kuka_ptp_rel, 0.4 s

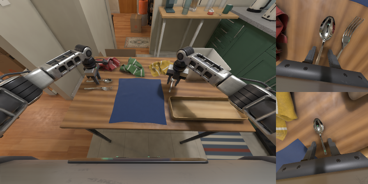R joints 53 32 -56 74 57 -93 54, 520 -227 875, 0 0 -100, -38 -93 0, 40. L joints 60 33 -62 62 63 -86 -66, 550 275 870, 1 0 -100, -100 -2 -1, 40. Torso joints 475. Base. Head 0 54. Camera 113 0 1338, 58 0 -81, 0 -100 0

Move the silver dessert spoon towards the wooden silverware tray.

L: PTP_REL {A1 -0.29, A2 -0.25, A3 -0.07, A4 -0.57, A5 -0.16, A6 0.53, A7 -0.25}
